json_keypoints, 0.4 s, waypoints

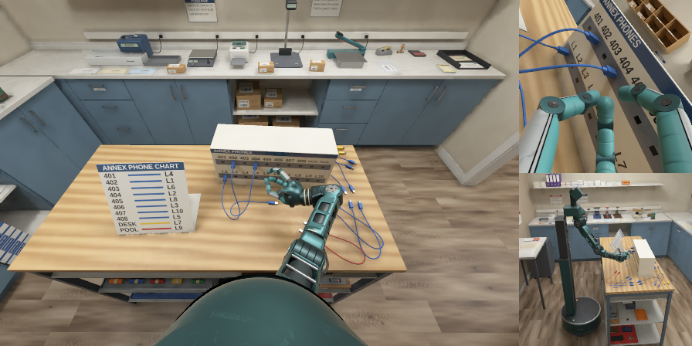R 608 -43 150, 74 66 -14, 67 -68 31, 19, tips 0 -16 153, 23 13 153, 10 -6 134. Base. Head 0 50. Camera 107 0 775, 64 0 -77, 0 -100 0
{"arm": {"points": [519.2, -122.5, 167.4, 594.4, -29.7, 144.1, 620.7, -56.3, 156.3], "thumb": [0.0, -16.1, 152.7], "index": [23.0, 13.3, 152.9], "middle": [9.7, -5.6, 134.0]}, "base": [0.0, 0.0, 0.000], "head": [0.000, 0.872]}

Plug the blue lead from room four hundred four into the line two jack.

{"arm": {"points": [523.7, -135.9, 173.3, 593.7, -47.2, 128.4, 619.0, -77.4, 125.4], "thumb": [0.0, -16.4, 152.6], "index": [22.9, 12.9, 153.4], "middle": [9.5, -5.9, 133.5]}, "base": [0.0, 0.0, -0.001]}
